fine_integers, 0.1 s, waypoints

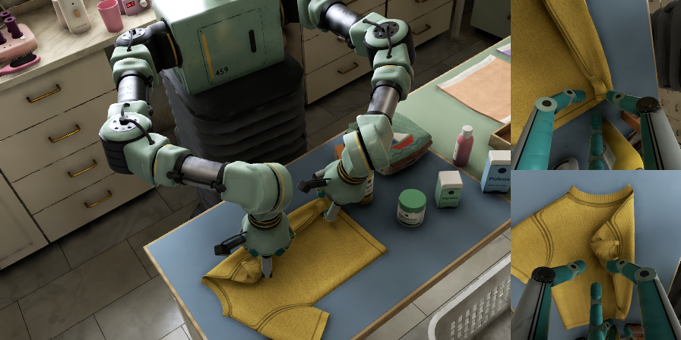R 584 -171 889, -16 -1 -99, -89 44 14, 36, tips 0 -26 147, 22 13 147, -22 13 146. L 515 20 873, -40 -8 -91, -87 -28 40, 36, tips 0 26 147, 23 -13 147, -23 -13 147. Base. Camera 1143 -354 1704, -68 23 -70, 43 89 -12
58441,-17116,88917,15849,-25443,-1078,3593,0,-2587,14668,2247,1334,14684,-2222,1329,14647,51511,1959,87312,22617,-16607,-4027,3640,0,2596,14681,2305,-1300,14670,-2290,-1267,14663,0,0,0

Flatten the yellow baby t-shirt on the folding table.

59732,-16927,89862,15342,-26396,-690,3568,0,-2665,14639,2299,1295,14696,-2206,1331,14652,52426,2132,88441,24026,-16146,-3264,3725,0,2578,14676,2290,-1281,14667,-2347,-1346,14646,1,0,0
